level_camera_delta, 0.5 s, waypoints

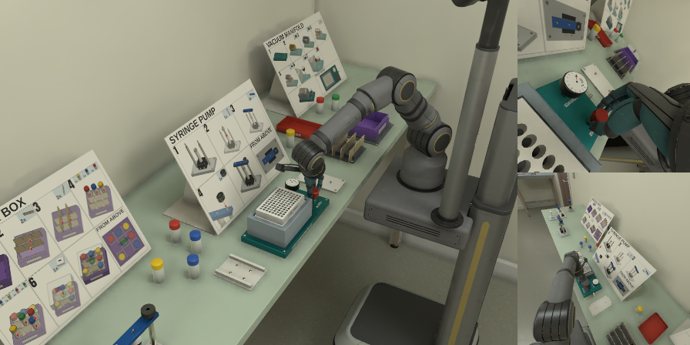R 146 915 1252, 0 100 0, 40 0 92, 24, tips 13 21 104, 18 57 105, 3 58 106. Base. Camera 974, 0 56 83, 100 1 0

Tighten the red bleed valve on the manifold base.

R501500498500394500517t500492500i500510500m500508500 B500500500
